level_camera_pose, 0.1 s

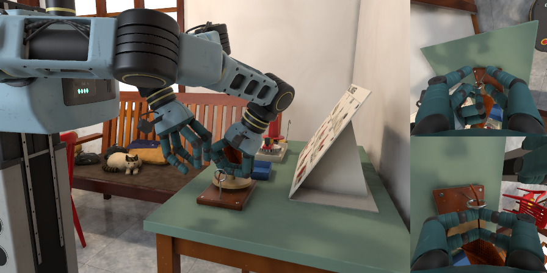R 41 235 671, -47 87 18, -80 -50 32, 0, tips 19 -5 108, 19 5 108, -19 5 108, -19 -4 108. L -22 185 601, 46 88 -9, -73 43 54, 22, tips 19 19 131, 19 -19 131, -19 -19 131, -19 19 131. Base. Camera 304, 0 21 98, 100 0 0
R510559418453587518420450532000t500500500i500500500m500500500r500500500 L495546400546588491427543554022t500500500i500500500m500500500r500500500 B500500500

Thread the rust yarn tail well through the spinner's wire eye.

Rt500512489i500481481m500482481r500518482 L496547401546589491427543554022t500500499i500499500
